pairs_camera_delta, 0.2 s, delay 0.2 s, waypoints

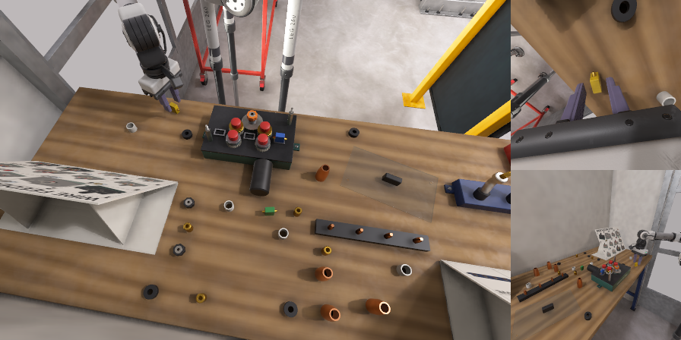R -257 -208 738, 0 45 89, -49 78 -39, 34. Base. Camera 609, 0 -44 -90

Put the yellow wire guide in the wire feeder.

position x=+0 y=+6 z=+12 rotation rx=-0.1 ry=+0.1 rz=+0.5 | base forward=+0 left=-1 turn_left=+0.0
